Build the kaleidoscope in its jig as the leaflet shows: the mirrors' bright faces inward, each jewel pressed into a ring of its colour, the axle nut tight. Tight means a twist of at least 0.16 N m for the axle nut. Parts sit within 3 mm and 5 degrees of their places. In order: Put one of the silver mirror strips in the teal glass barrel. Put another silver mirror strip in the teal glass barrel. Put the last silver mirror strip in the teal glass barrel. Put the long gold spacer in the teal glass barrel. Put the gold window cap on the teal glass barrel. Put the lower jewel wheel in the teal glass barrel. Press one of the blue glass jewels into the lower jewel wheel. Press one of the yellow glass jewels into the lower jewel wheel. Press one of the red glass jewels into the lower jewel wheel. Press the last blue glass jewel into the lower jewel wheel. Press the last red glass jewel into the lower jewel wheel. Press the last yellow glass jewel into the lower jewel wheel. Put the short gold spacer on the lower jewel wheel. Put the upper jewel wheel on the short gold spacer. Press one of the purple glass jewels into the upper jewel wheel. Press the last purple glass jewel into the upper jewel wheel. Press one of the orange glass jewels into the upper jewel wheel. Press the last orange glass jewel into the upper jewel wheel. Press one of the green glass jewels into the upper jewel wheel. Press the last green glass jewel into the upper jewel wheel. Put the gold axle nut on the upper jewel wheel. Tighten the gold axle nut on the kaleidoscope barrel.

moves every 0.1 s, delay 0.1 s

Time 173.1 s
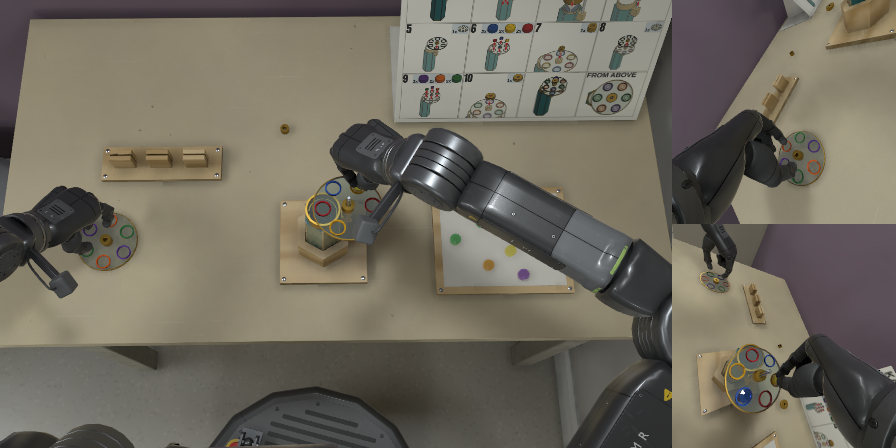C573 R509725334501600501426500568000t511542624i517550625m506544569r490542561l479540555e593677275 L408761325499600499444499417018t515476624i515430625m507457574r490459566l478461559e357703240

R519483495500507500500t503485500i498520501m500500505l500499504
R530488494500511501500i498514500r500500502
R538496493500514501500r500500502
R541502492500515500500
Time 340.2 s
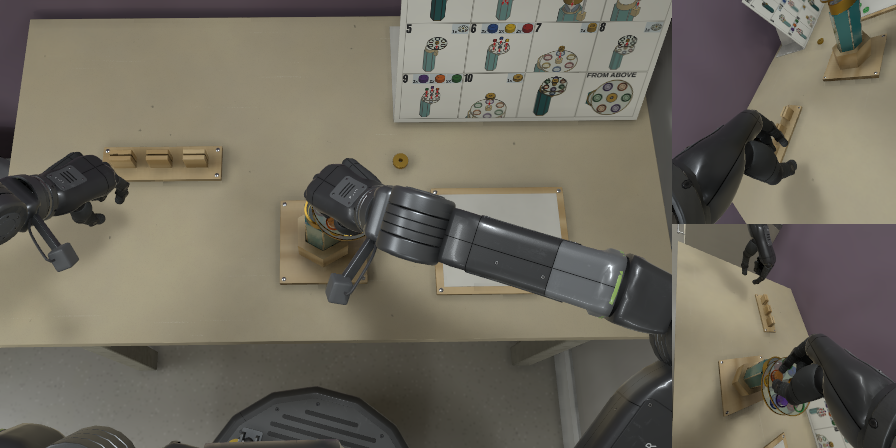C573 R502721320503600508424498565004t517534624i516561625m507545563r489543556l478542551e593668272 L418741330499600499434498425013t515473625i515433625m507456574r490460566l479461560e357696251

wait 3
Rt501513496
Rt500510497i501490497
R501499499t500504499i500496499
R501498499t500499500i500501500
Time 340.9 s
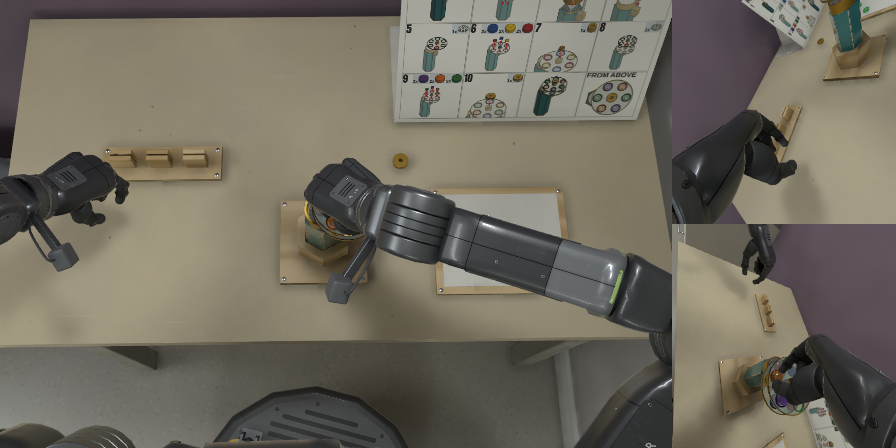C573 R502721320504600507424498565004t516534624i515561625m507545563r489543556l478542551e593668272 L418741330498600499434498425013t515473625i515433625m507456574r490460566l479461560e357696251

R501497499i500501500
R501496499t500498500i500502500
R501489499t501498500i500502500
R502481500t500494500i500504500m500500501r500500501l500500501
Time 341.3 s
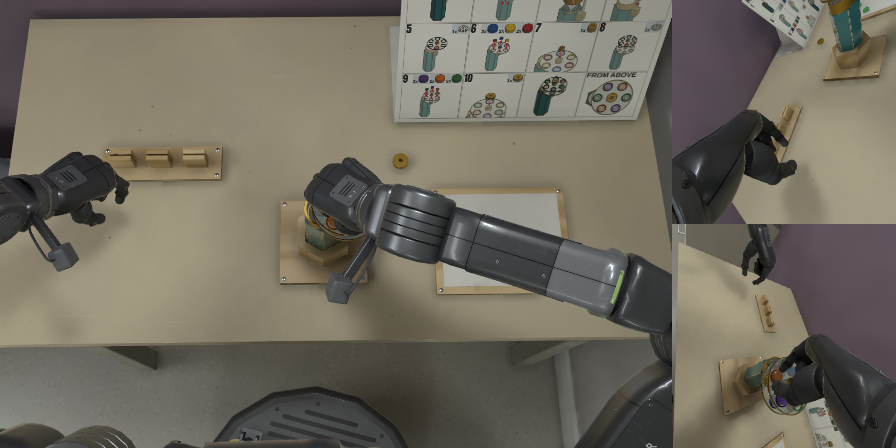C573 R502720320504600507424498565008t516532624i515563626m507545563r489543556l478542551e593667272 L418741330498600499434498425013t515473625i515433625m507456574r490460566l479461560e357696251

R508477500500502500500m500498504r500498504l500499504
R517478500500505500500t499496500m500499504r500499503l500499503
R529485501500509501500m500498508r500498506l501498505
R539495502499512501500m500500506l500500503
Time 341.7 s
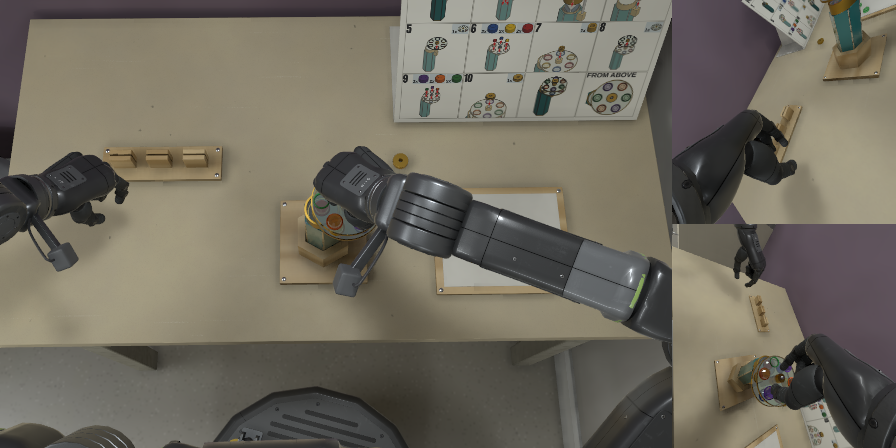C573 R506711320504600507427498569014t516526624i515567626m507544567r490541559l478541554e595664269 L418741330499600499434498425013t515473625i515433625m507456574r490460566l479461560e357696251

R544501502498512501500r500500504l500500503
R544502502499512501500m499500502r500500502l500500502e522504477
R541506503499513501500m499500502r500500502
R537511503499513501500m500500502r500500502
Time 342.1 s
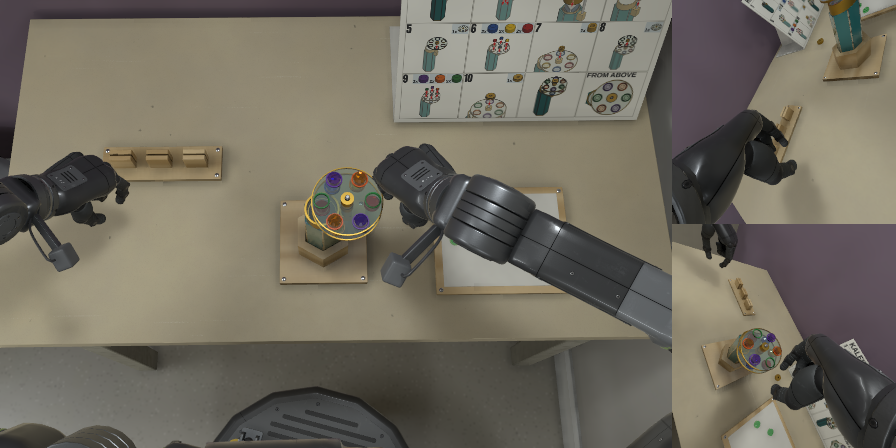C573 R524712322503600505441498581014t516526624i515567626m506543572r490541564l478540558e605666260 L419741330498600499434498425013t515473625i515433625m507456574r490460566l479461560e357696251

R532519503499511501500l501500501
R527526504499509501500
R523534504499509501500
R521537504499509501500l500499501e507514495
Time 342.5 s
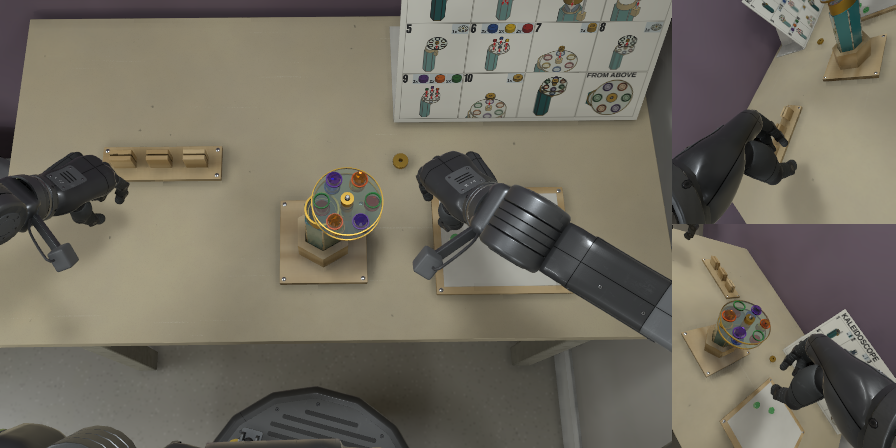C573 R536721324502600503454498589014t516526624i515567626m507543574r490541566l479540559e611671254 L418741330499600499434499425013t515473625i515433625m507456574r490460566l479461560e357697251

R520539503500509501500 Le500498500
R520539504500509500500e506517497
R519537503500509500500
R519542503499509501500
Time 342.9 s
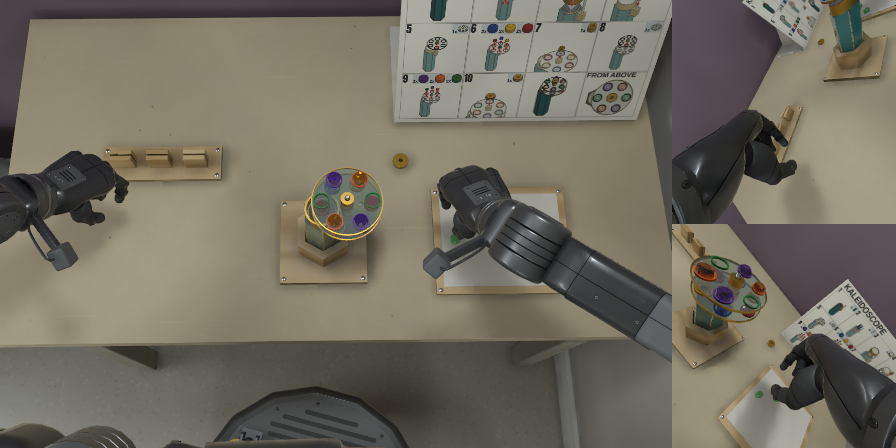C573 R545740326501600501468499595014t516526624i515567626m507543574r490541566l479539560e615680253 L418741330499600499434498425013t515473625i515433625m507456574r490460566l479461560e357696251

R517539504500508501500
R514540503500507501500
R509536502500504500500
R505531501
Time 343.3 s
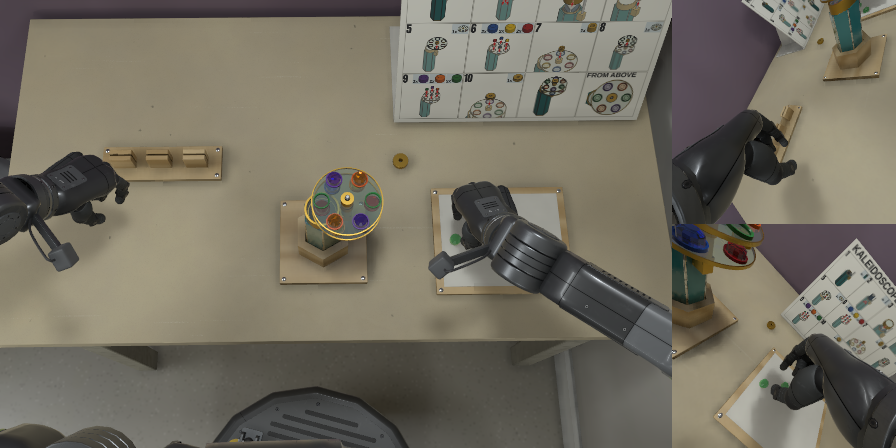C573 R551755328500600501477499597014t516526624i515567626m507543574r490541566l479539560e616686253 L419741330498600499434498425013t515473625i515433625m507456574r490460566l479461560e357696251

R501524500
R500517499
R500509499
hold
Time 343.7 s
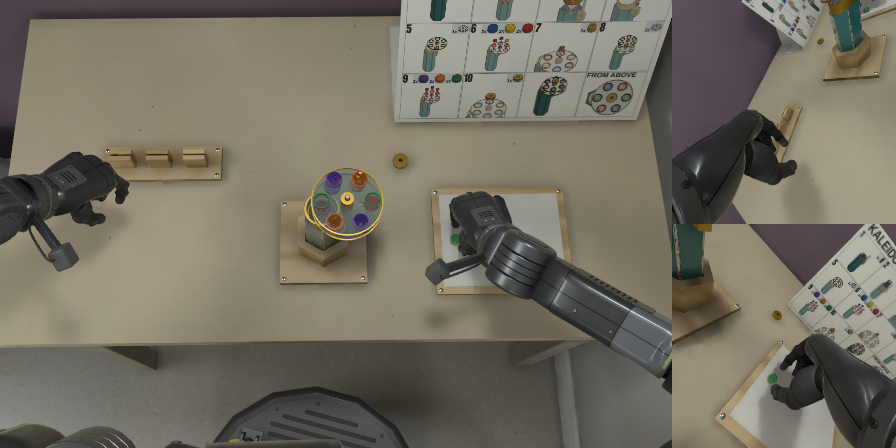C573 R551764328501600501477500597014t516526624i515567626m507543574r490541566l479539560e616692254 L419741330498600499434498425013t515473625i515433625m507456574r490460566l479461560e357696251

hold
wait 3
R500501501
R500502501
R499503501
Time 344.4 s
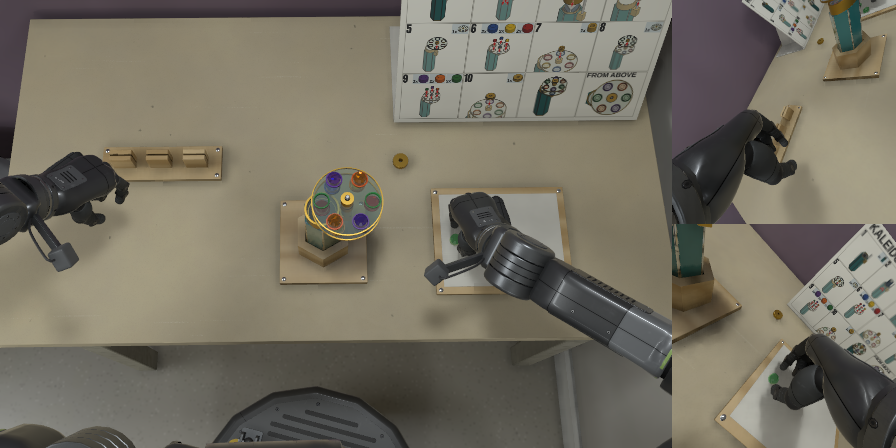C573 R551765328501600501477499597014t516526624i515567626m507543574r490541566l479539560e615693254 L418741330498600499434498425013t515473625i515433625m507456574r490460566l479461560e357696251

R500504500
R500504500
R501504500e499499502
R501503500
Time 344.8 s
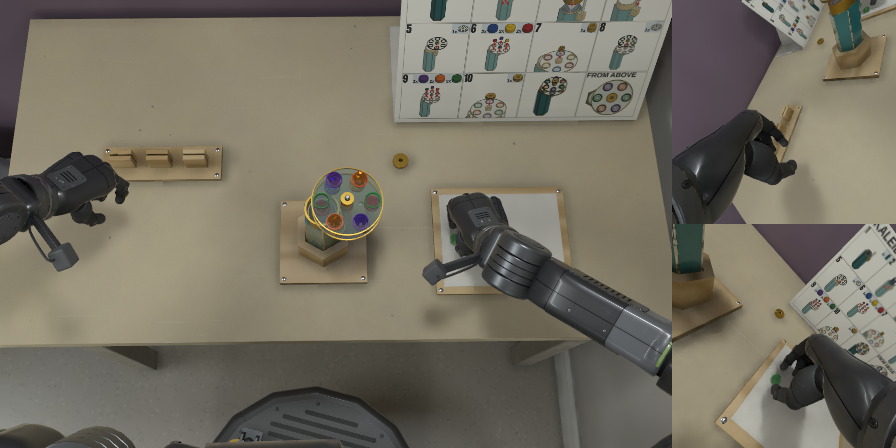C573 R551767329500600501477499597014t516526624i515567626m507543574r490541566l479539560e615694255 L418741330498600499434498425013t515473625i515433625m507456574r490460566l479461560e357696251

R501502499
hold
R500501499
hold
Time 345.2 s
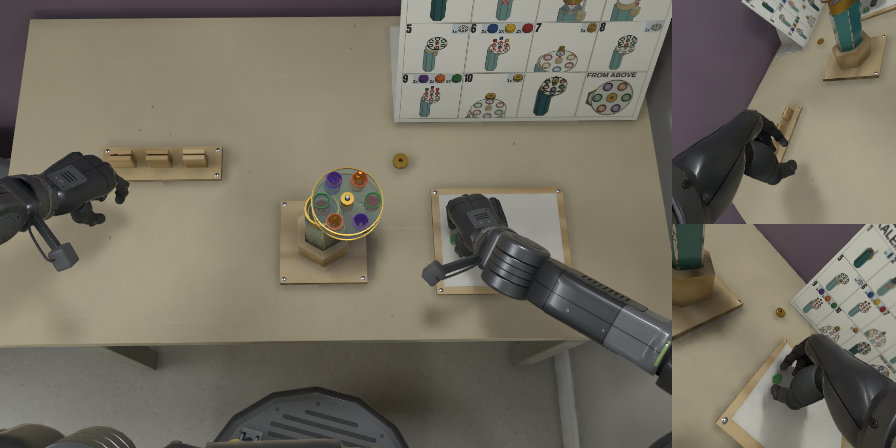C573 R551768328501600501477499597014t516526624i515567626m507543574r490541566l479539560e615694255 L419741330498600499434498425013t515473625i515433625m507456574r490460566l479461560e357696251

hold
R501500499
R501501499
hold
R501501500
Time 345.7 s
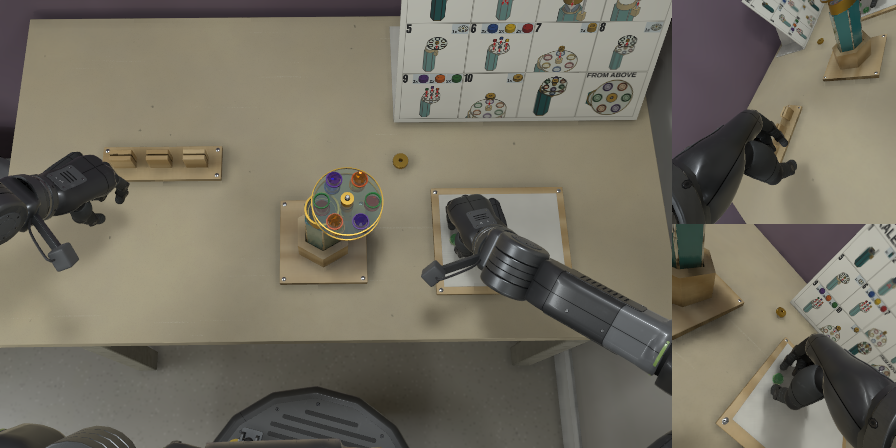C573 R551768328501600501477499597014t516526624i515567626m507543574r490541566l479539560e615694255 L418741330499600499434498425013t515473625i515433625m507456574r490460566l479461560e357696251

R501499499
R501499499
Rt499500500i499500500
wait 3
Rt500505500i500494500
Ri501494500
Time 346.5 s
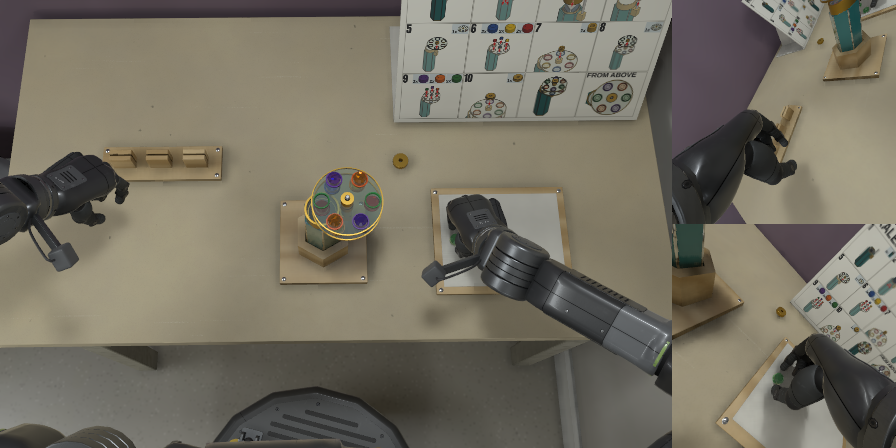C573 R551768328501600501477499597014t515526624i515567626m507543574r490541566l479539560e615694255 L418741330498600499434498425013t515473625i515433625m507456574r490460566l479461560e357696251

Rt500505500i501493500
Rt500505500i501493500
Rt500505500i501494500
Rt500503499i500496498
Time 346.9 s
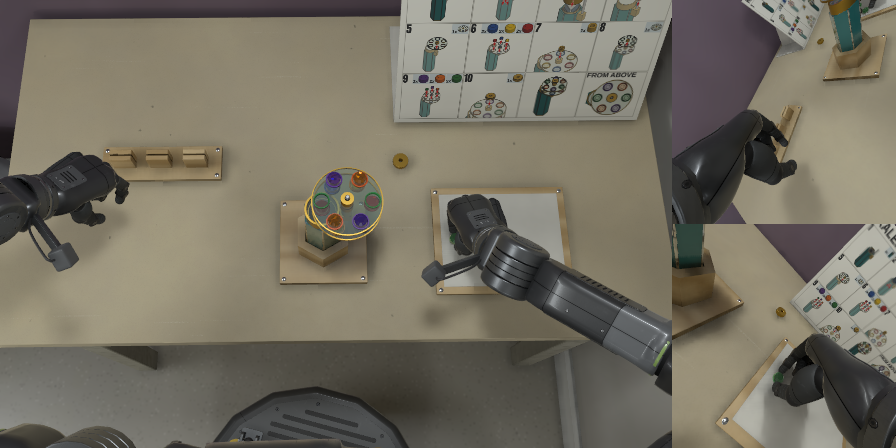C573 R551768329501600501477499597006t515531625i516561626m507543574r490541566l479539560e615694255 L418741330499600499434498425013t515473625i515433625m507456574r490460566l479461560e357696251

Rt501508497i501492496m500500498r500500498l500500498
Rt501513496i502487495m500500497r500500497l501500497
Rt501513496
Rm500500497r500500497l501501497
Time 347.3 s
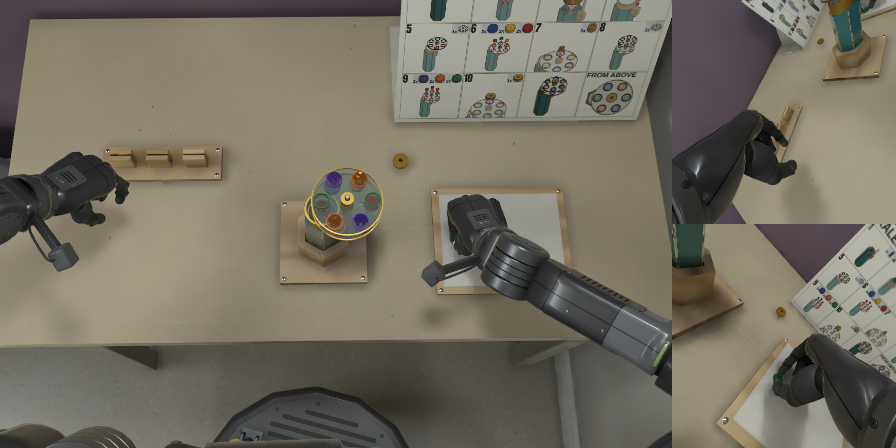C573 R551768328501600501477499597004t515532624i516559625m507543571r490541563l479539557e615694255 L418741330498600499434498425013t515473625i515433625m507456574r490460566l479461560e357696251

Rm500500497r500500497
Rm500500497l500500498
Rt502513496m500500497r500501497l500500498
hold
Rm500500497r500501497l500501498
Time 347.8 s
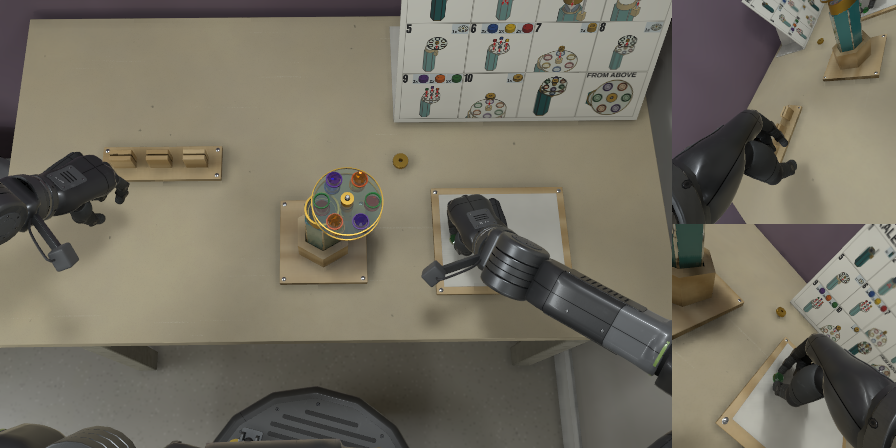C573 R551768328501600501477499597004t515532624i516559625m507544567r490541560l479540554e615694255 L418741330498600499434498425013t515473625i515433625m507456574r490460566l479461560e357696251

hold
Rm500500497r500501498l500501498
R500498500
R501495500
R501490500m500501499r500501499l500501499
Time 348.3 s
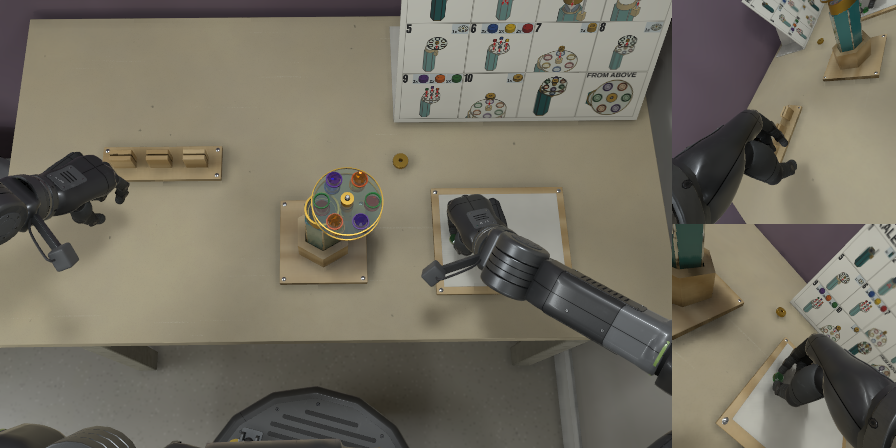C573 R550768329501600501477499597004t515532624i516559625m507544564r490542557l478541551e615694255 L419741330498600499434498425013t515473625i515433625m507456574r490460566l479461560e357696251

R501484499
R499478499500501500500
R497470499
R495464499500502500500
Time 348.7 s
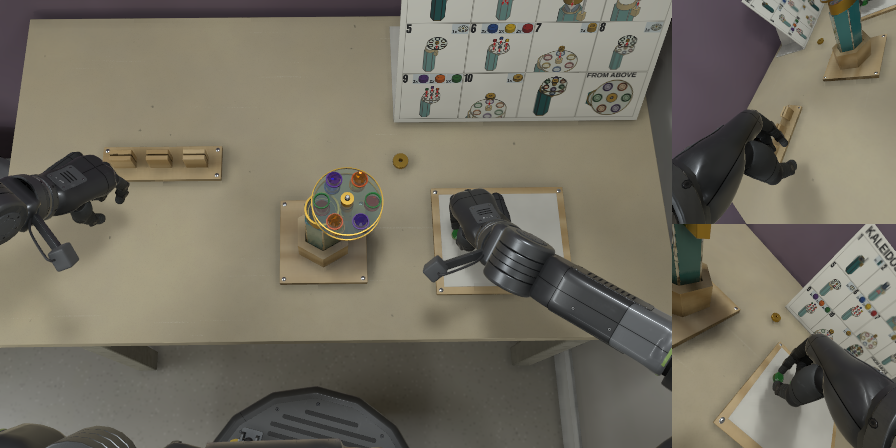C573 R550759329501600501478499598005t515532624i516559625m507545563r490543556l478542551e615690255 L419741330498600499434498425013t515473625i515433625m507456574r490460566l479461560e357696251

R493462499500503499500
R491463499500503499500
R489464499500503499500
R488465499500503499500e491478507
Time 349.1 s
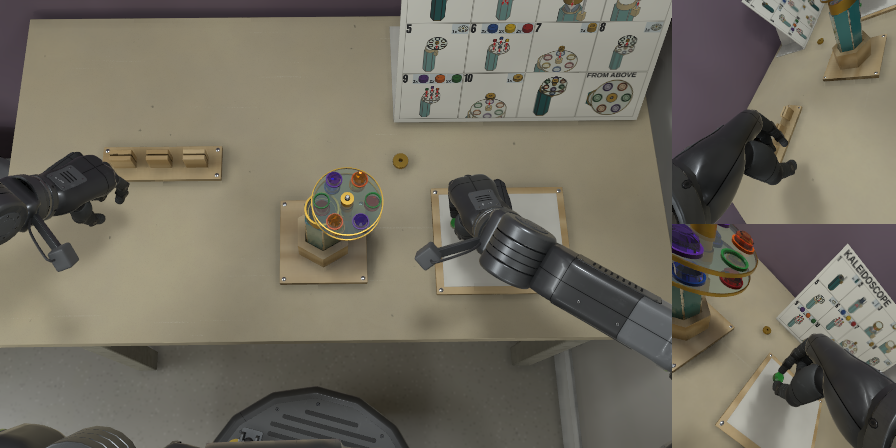C573 R547745328502600501482499598005t515532624i516559625m507545563r490543556l478542551e614684255 L418741330498600499434498425013t515473625i515433625m507456574r490460566l479461560e357696251

R486465499500503498500 Le500500500
R484465499500503498500
R483467499499504499500
R483465500500504499500
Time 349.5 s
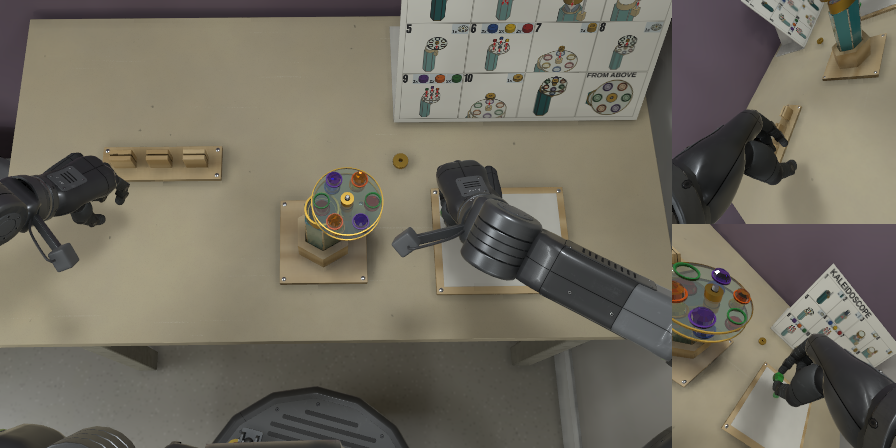C573 R540729328504600501487500599005t515532624i516559625m507545563r490543556l478542551e609674260 L418742330498600499434498425013t515473625i515433625m507456574r490460566l479461560e357696251

R483466499500503499500e484476509
R482468498500503499500
R480470498500503499500
R477475498500503499500
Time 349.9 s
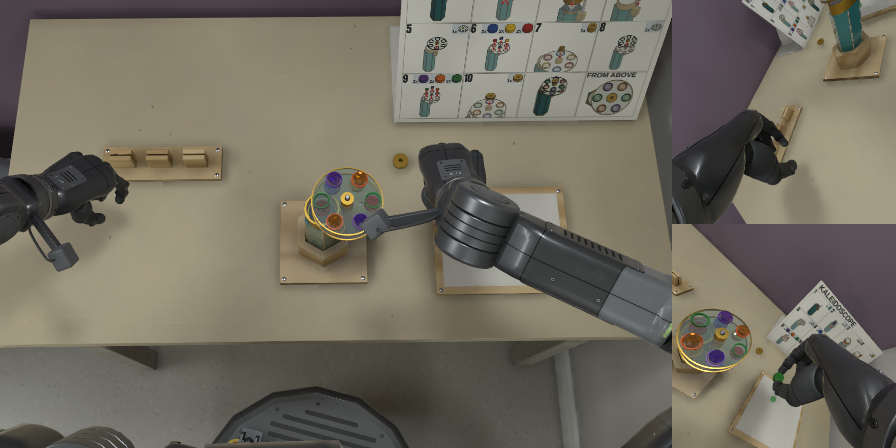C573 R533718328506600501491500600005t515532624i516559625m507545563r490543556l478542551e604666262 L419741330499600499434498425013t515473625i515433625m507456574r490460566l479461560e357696251

R475481499500503499500
R472487500
R468494499500501499500
R465498498501501499500
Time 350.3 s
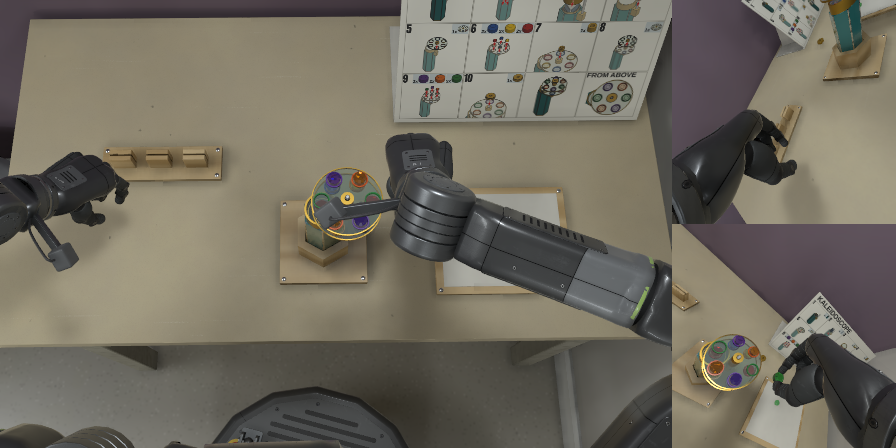C573 R522711327507600500495500600005t515532624i516559625m507545563r490543556l478542551e595660268 L418741330498600499434498425013t515473625i515433625m507456574r490460566l479461560e357696251

R463500498501502500500
R463501499
R463501499500501500500
R469504499500501499500e468494513
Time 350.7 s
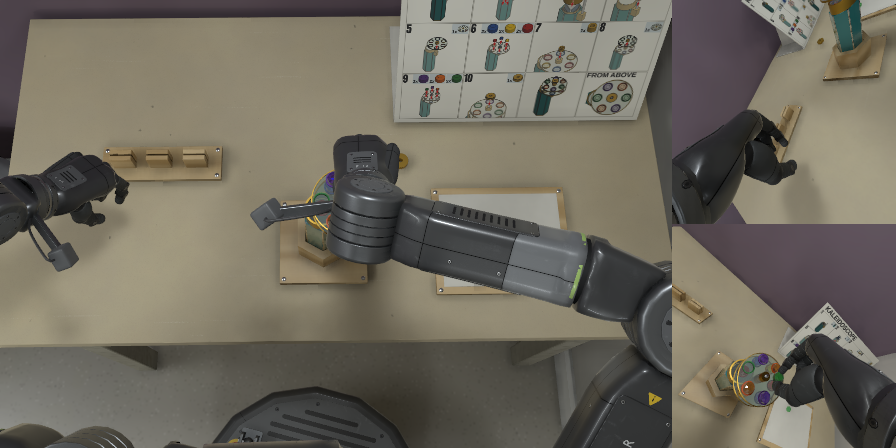C573 R506711327507600501497499600005t515532624i516559625m507545563r490543556l478542551e582657275 L418741330498600499434498425013t515473625i515433625m507456574r490460566l479461560e357696251

R479509499
R489513499
R497514499
R500510499
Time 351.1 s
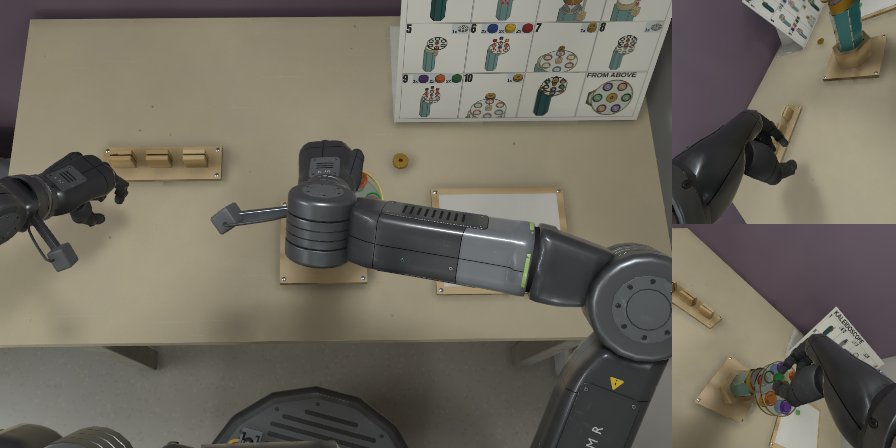C573 R498716327509600501498499600005t515532624i516559625m507545563r490543556l478542551e572657279 L418741330499600499434498425013t515473625i515433625m507456574r490460566l479461560e357695251

R501505499
hold
hold
hold
R501500500
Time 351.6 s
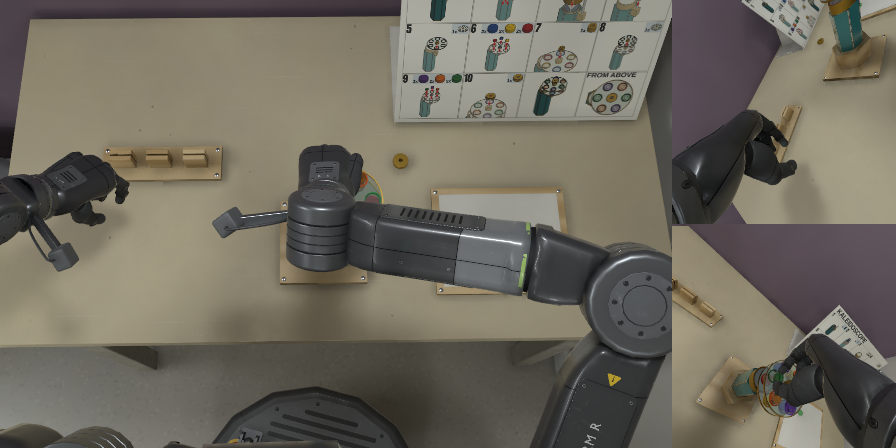C573 R498718327508600501498499600005t515532624i516559625m507545563r490543556l478542551e572658280 L418741330499600499434498425013t515473625i515433625m507456574r490460566l479461560e357695251

R501501501
R500502502
R499503502
R499503501
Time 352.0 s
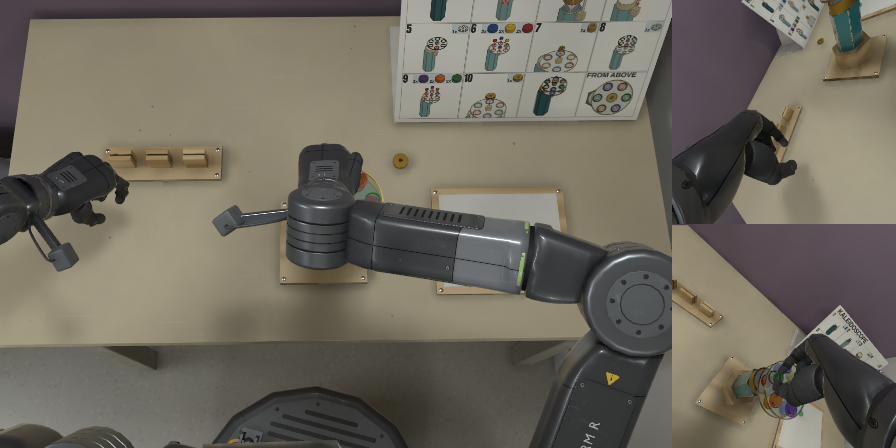C573 R498719327508600501498499600005t515532624i516559625m507545563r490543556l478542551e572659280 L418741330498600499434498425013t515473625i515433625m507456574r490460566l479461560e357695251

R500502500
R501500500
R501500500
hold
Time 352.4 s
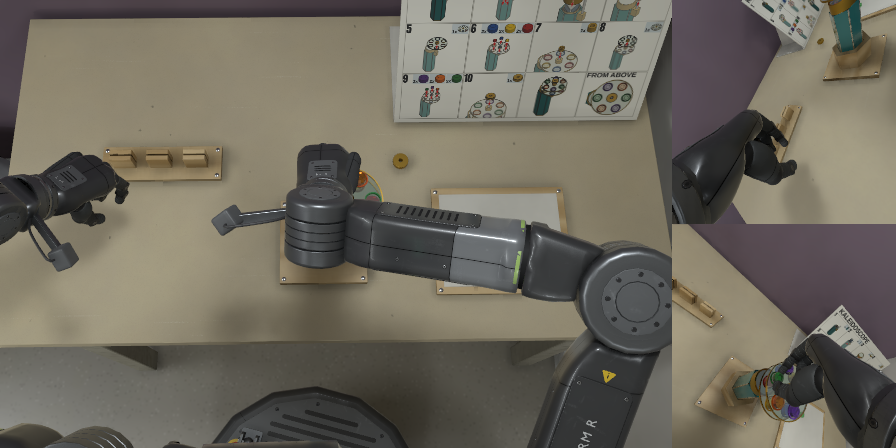C573 R497720328508600501498499600005t515532624i516559625m507545563r490543556l478542551e571659281 L418741330499600499434498425013t515473625i515433625m507456574r490460566l479461560e357695251

R501501499
R501501499
R501501499
hold
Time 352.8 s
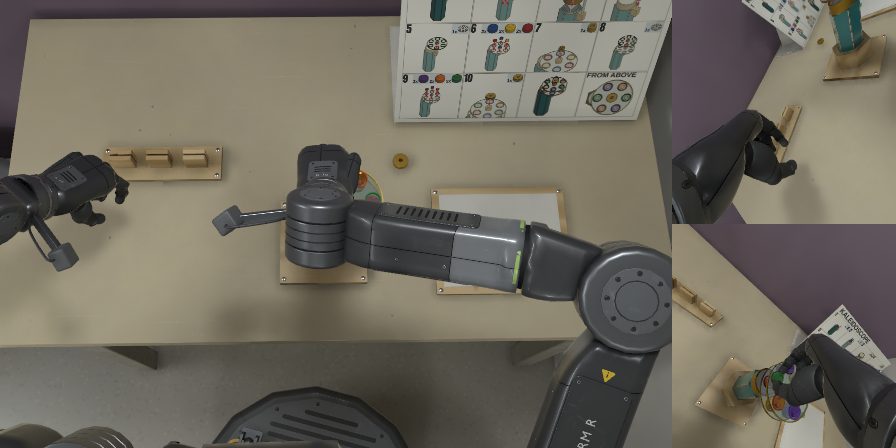C573 R497720328508600501498499600005t515532624i516559625m507545563r490543556l478542551e571660281 L418741330499600499434498425013t515473625i515433625m507456574r490460566l479461560e357695251

R501500499
R501501499
hold
R501501499
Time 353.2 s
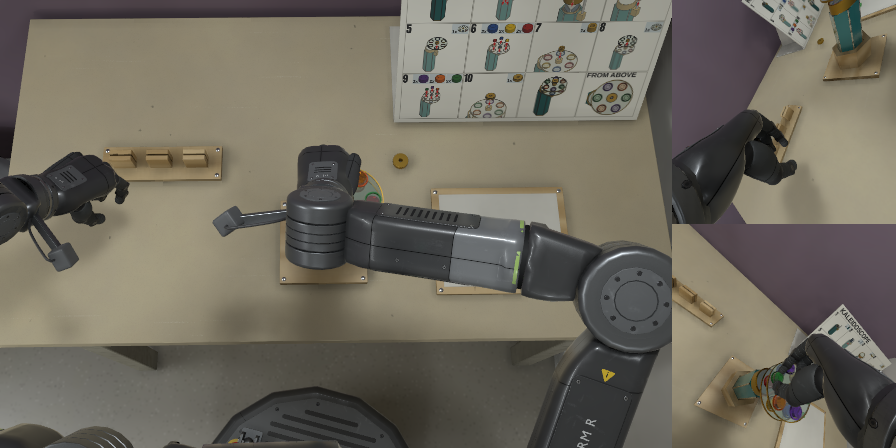C573 R497721328508600501498499600005t515532624i516559625m507545563r490543556l478542551e571660281 L418741330499600499434498425013t515473625i515433625m507456574r490460566l479461560e357695251

hold
R501501499
R501501499
R501502499
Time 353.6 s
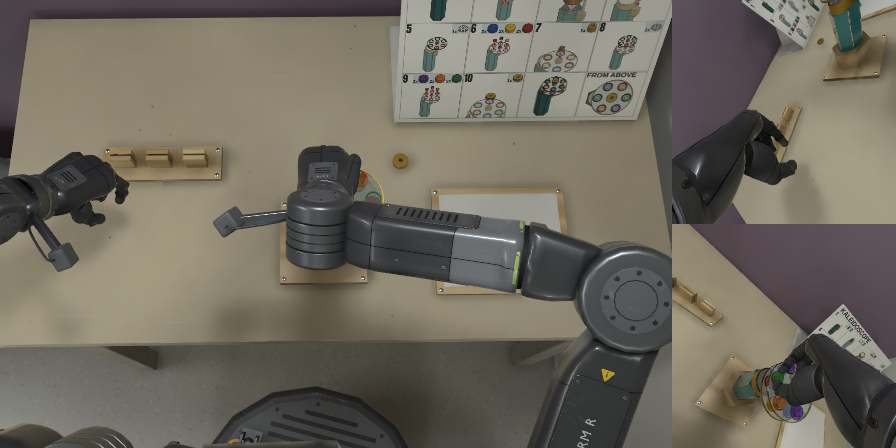C573 R497721328508600501498499600005t515532624i516559625m507545563r490543556l478542551e571660281 L418741330499600499434498425013t515473625i515433625m507456574r490460566l479461560e357695251

hold
R501499499
hold
hold
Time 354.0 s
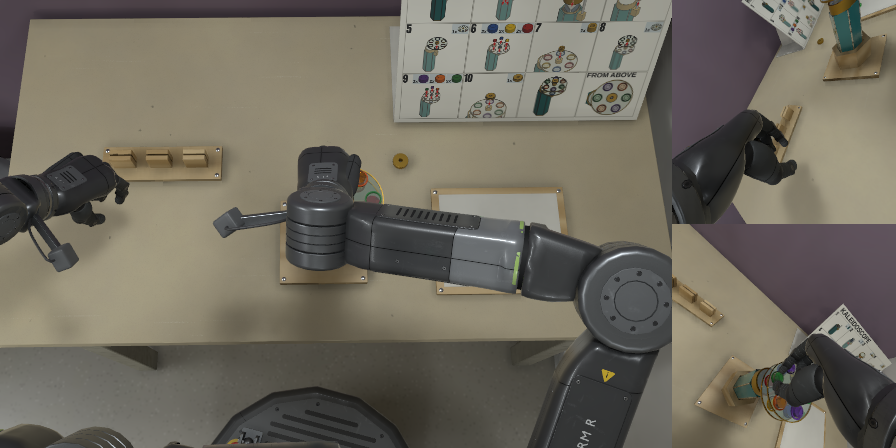C573 R497721328508600501498499600005t515533624i516559625m507545563r490543556l478542551e571660281 L418741330499600499434498425013t515473625i515433625m507456574r490460566l479461560e357695251

hold
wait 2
R501499500t501510497i502489496
R501498500t501504499i501495499
R500497499t500499500i500501500
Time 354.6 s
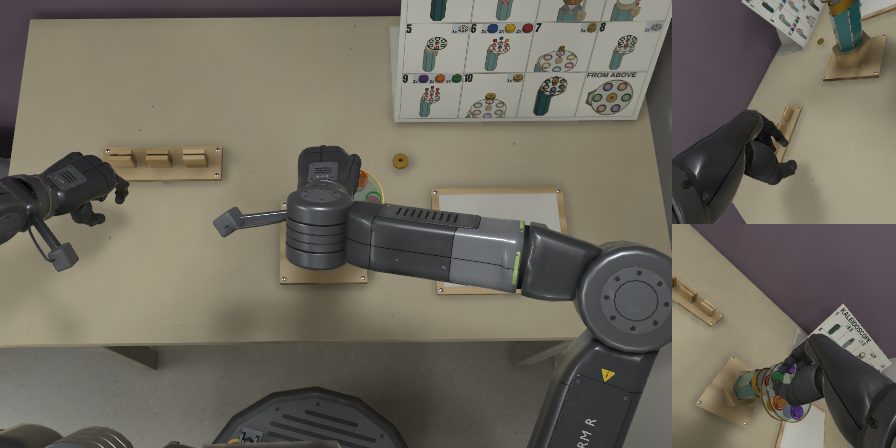C573 R497721328508600501498499600005t515532624i516559625m507545563r490543556l478542551e571660281 L418741330499600499434498425013t515473625i515433625m507456574r490460566l479461560e357695251

R500495499t500499500
R500488499t500499500i500502500
R502481499t500498500i499502500
R510476500t500496500i499506500m500500502r500499501l500499501
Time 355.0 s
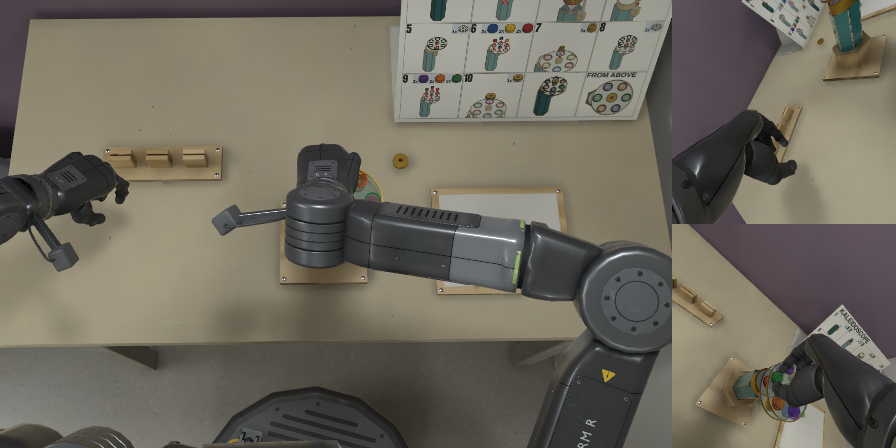C573 R497719328508600501498499600007t515531624i516561626m507545563r490543556l478542551e571659281 L418741330498600499434498425013t515473625i515433625m507456574r490460566l479461560e357695251

R520479500500500501500m500499505r500498504
R532486501500499501500m500499504l501498505
R541495501500498501500m499499507r500499507l501499504
R545501501500497502500l501498504
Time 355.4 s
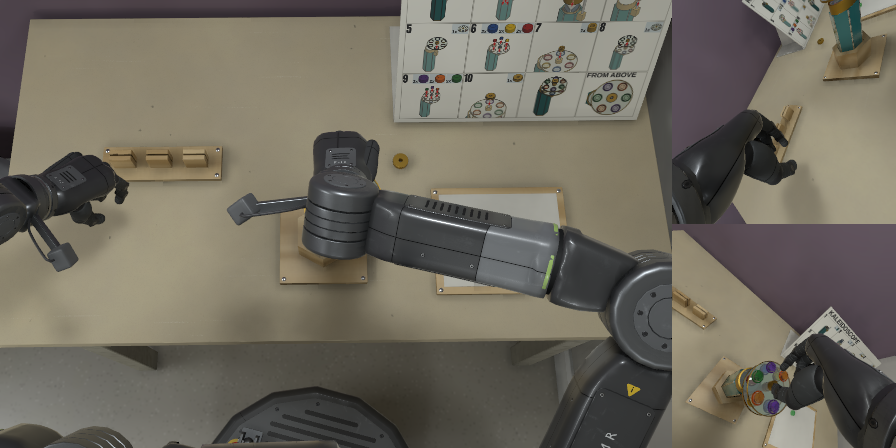C573 R506711329508600501497499600013t515527624i515567626m507544567r490541560l478540554e582657275 L418741330499600499434499425013t515473625i515433625m507456574r490460566l479461560e357695251

R545502501500497502500m499500505r500500504l500499505
R544503501499497501500r500500502
R543505501499498501500m500500502r500500502
R540511502500498501500
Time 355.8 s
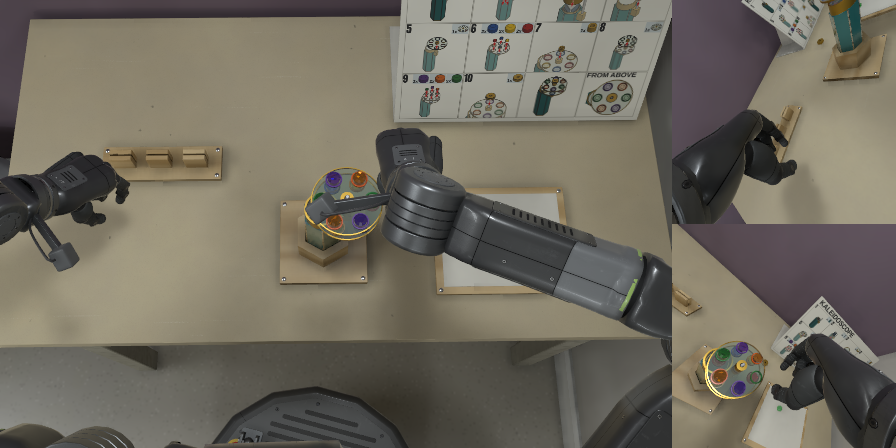C573 R523712330505600501493499600014t515527624i515567626m506543573r490541565l478539559e594661269 L419741330498600499434498425013t515473625i515433625m507456574r490460566l479461560e357695251

R537517503500498501500
R533525503500498501500m500501501
R530530503500498501500e518518486
R528534503500498501500 Le500500500
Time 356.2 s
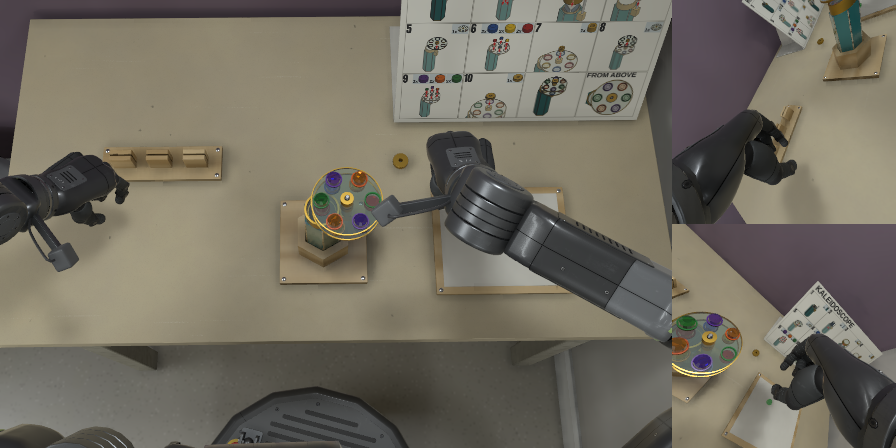C573 R539721331503600501490500599014t515527624i515567626m506543574r490541566l478539559e608671260 L419741330499600499434498425013t515473625i515433625m507456574r490460566l479461560e357696251

R526534504500498501500
R526534503
R526537502500499501500
R526535503501498502500
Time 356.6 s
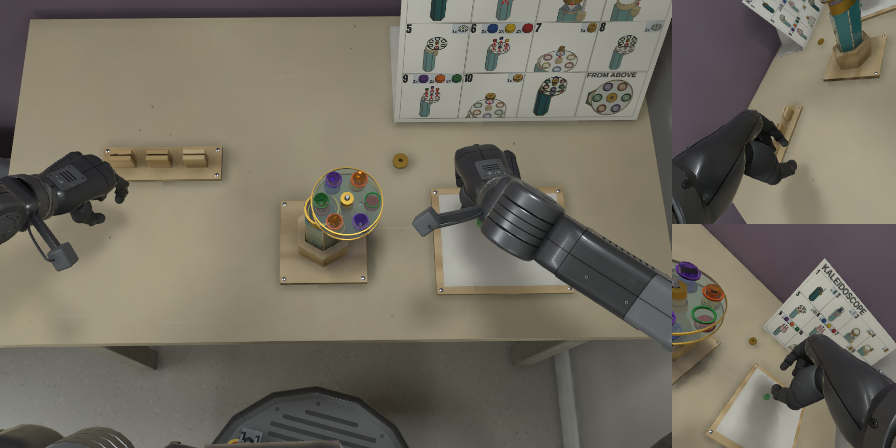C573 R549734333503600500487500599014t515527624i515567626m506544574r490541566l478539560e612677257 L418741330499600499434499425013t515473625i515433625m507456574r490460566l479461560e357695251

R526535503
R524535502500499501500
R520535502500499501500
R513534501
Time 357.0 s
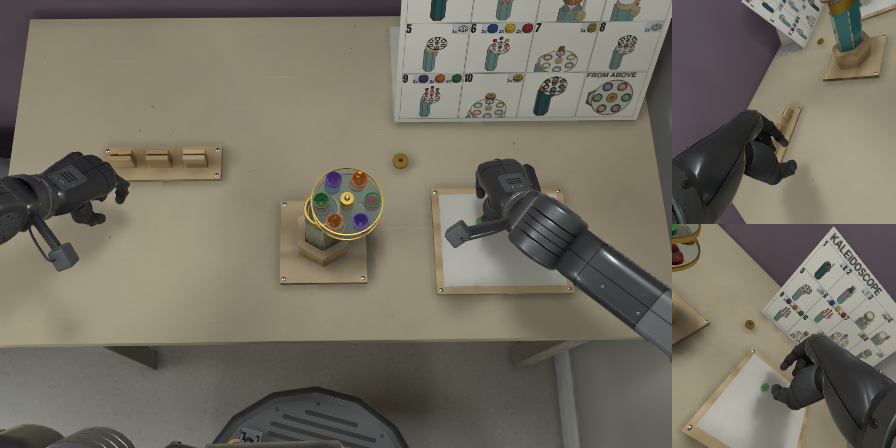C573 R559749335501600501485499599014t515527624i515567626m506544574r490541566l478539560e616685252 L419741330498600499434498425013t515473625i515433625m507456574r490460566l479461560e357695251

R506530501
R501524500
R500517500
R500508499
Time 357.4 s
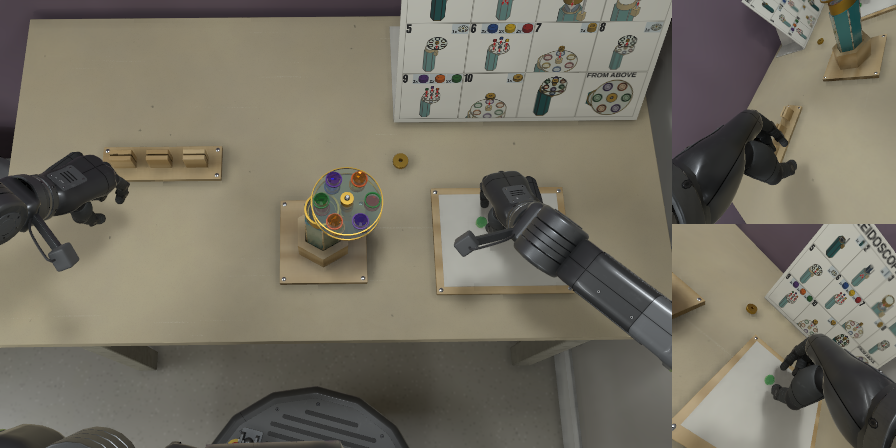C573 R562763335500600500485500599014t515527624i515567626m506544574r490541566l478539560e616693253 L419741330498600499434498425013t515473625i515433625m507456574r490460566l479461560e357695251

R501503499
hold
R501499499
hold
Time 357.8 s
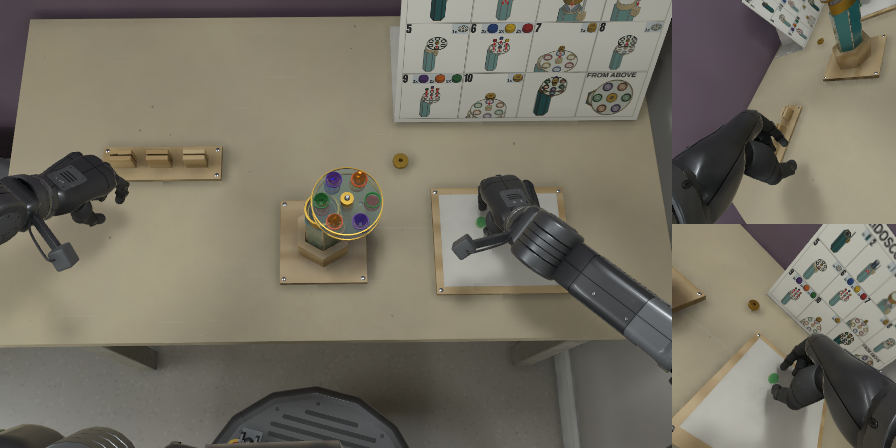C573 R562764335500600501485499599014t515527624i515567626m506544574r490541566l478539560e616693253 L419741330498600499434498425013t515473625i515433625m507456574r490460566l479461560e357695251

hold
hold
R500498499
hold
R500499500
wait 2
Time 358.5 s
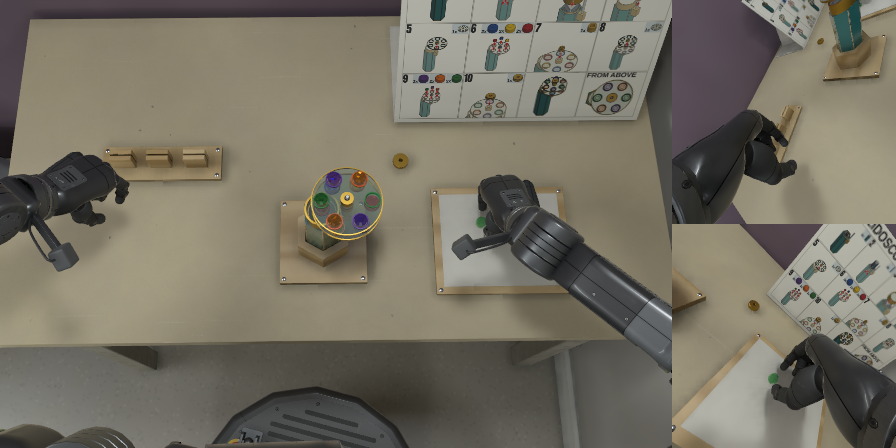C573 R562764335500600501485499599014t515527624i515567626m506544574r490541566l478539560e616693252 L419741330498600499434498425013t515473625i515433625m507456574r490460566l479461560e357695251

R500500499
R500502500
R500504500
R500505501
